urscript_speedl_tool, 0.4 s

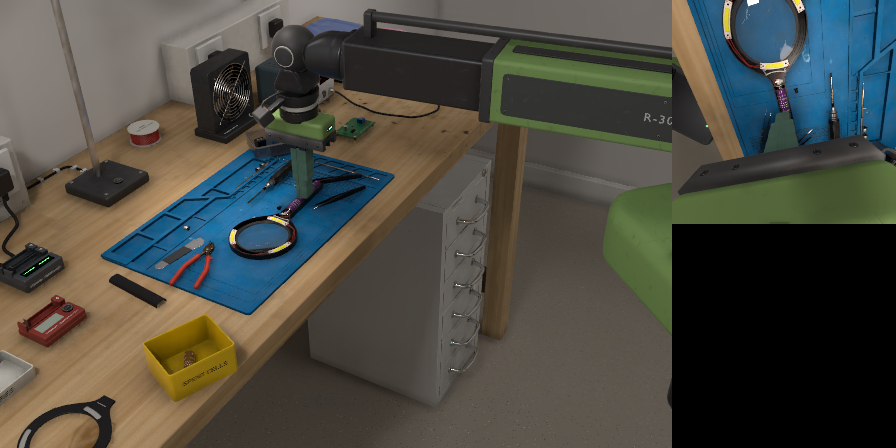R -84 718 1189, 0 100 1, -88 0 48, 0. Camera 748, -2 55 83, 100 4 0

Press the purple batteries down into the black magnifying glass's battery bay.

speedl(in_tool([0.001, 0.000, -0.015, 0.00, -0.01, 0.00]), a=5)
rq_move(254)
